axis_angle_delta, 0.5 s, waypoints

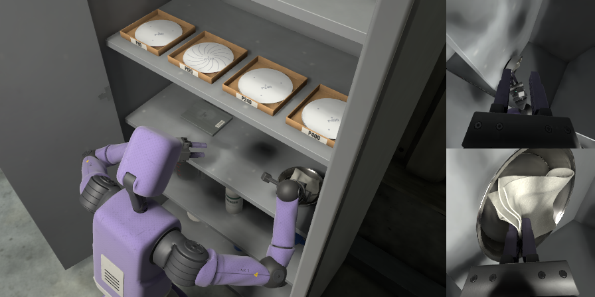R 519 -240 37, 63 4 -78, 76 19 62, 4. L 428 87 89, 77 -54 -34, 42 2 91, 24. Camera -225 -531 1110, 51 42 -75, 63 -78 0

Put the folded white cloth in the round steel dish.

right position: 0.3 -0.3 0.0; rotation: 0.28 -0.95 -0.09 0.6; gripper: 0.5
left position: 0.0 0.0 0.0; rotation: 0.04 0.84 -0.53 0.5
